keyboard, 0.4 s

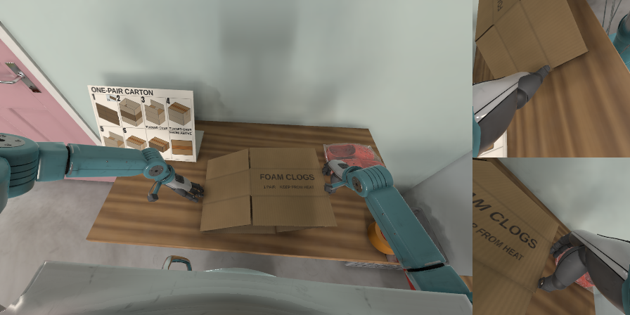R 328 617 341, 1 100 0, 10 0 99, 59, tips 11 10 124, 19 85 125, 4 85 125. L -224 679 305, -40 91 -14, -85 -42 -32, 26, tips 56 -104 75, 26 -141 101, 4 -149 105. Base. Head 4 54. Camera 1515, 0 81 59, 100 0 0

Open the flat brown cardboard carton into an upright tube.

R> a10 r20 w1 L> z6 index 1 0 0 middle 1 -3 -5
